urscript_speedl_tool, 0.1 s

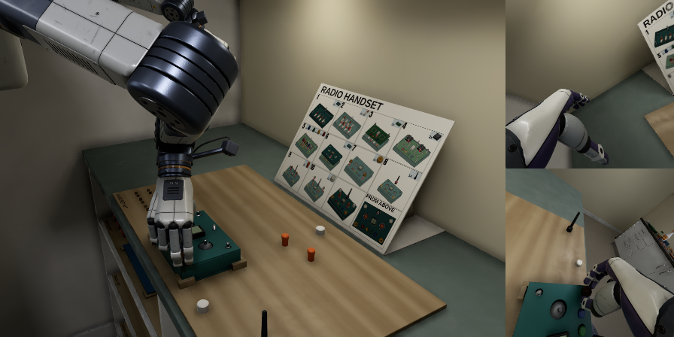R -125 441 643, 0 100 0, 5 0 -100, 22, tips 15 28 124, 24 66 125, 6 65 125, -9 40 66, -21 39 60. L -108 241 1271, 0 100 0, -82 0 -57, 96, tips 15 12 123, 21 -106 124, 4 -106 125, -13 -106 122, -28 -104 102. Base. Camera 509, 0 39 92, 100 0 0

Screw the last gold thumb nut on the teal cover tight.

speedl(in_tool([0.002, -0.010, 0.001, 0.00, 0.00, 0.08]), a=5) # right
rq_move(212) # right
set_thumb([-0.001, 0.049, 0.000]) # right
set_index([0.000, -0.034, -0.001]) # right
set_middle([0.000, -0.051, 0.000]) # right
set_ring([0.000, 0.000, 0.000]) # right
set_little([0.000, 0.000, 0.000]) # right
speedl(in_tool([0.000, 0.000, 0.000, 0.00, 0.00, 0.00]), a=5) # left
rq_move(0) # left
set_thumb([0.000, 0.000, 0.000]) # left
set_index([0.000, 0.000, 0.000]) # left
set_middle([0.000, 0.000, 0.000]) # left
set_ring([0.000, 0.000, 0.000]) # left
set_little([0.000, 0.000, 0.000]) # left
set_base([0.000, 0.000, 0.00])
